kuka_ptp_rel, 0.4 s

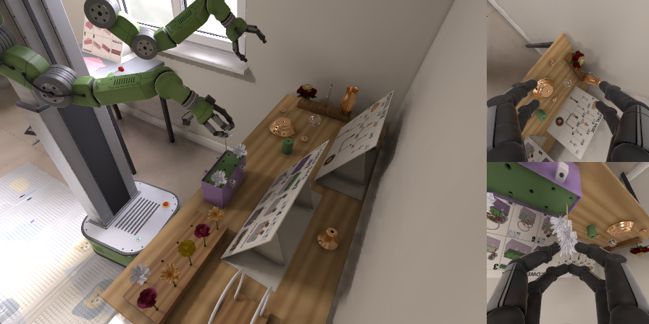R joints -28 -13 47 63 15 -59 -72, 590 102 983, 65 32 -70, -45 90 -1, 20, tips 18 -18 145, 18 18 145, -18 6 142, -18 -6 142. L joints 34 -13 46 91 146 98 -27, 511 538 1095, 53 41 -74, 58 46 67, 95, tips 18 56 147, 18 -55 147, -18 -55 147, -18 55 147. Torso joints 847. Base. Camera 909 -557 1535, -26 66 -70, 92 38 2

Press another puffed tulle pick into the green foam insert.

R: PTP_REL {A1 -0.19, A2 0.79, A3 -1.20, A4 -1.10, A5 -0.75, A6 1.80, A7 -0.28}
R: GRIP(5.3)
L: PTP_REL {A1 0.04, A2 0.05, A3 -0.03, A4 -0.06, A5 0.05, A6 -0.03, A7 -0.01}
L: GRIP(95.5)
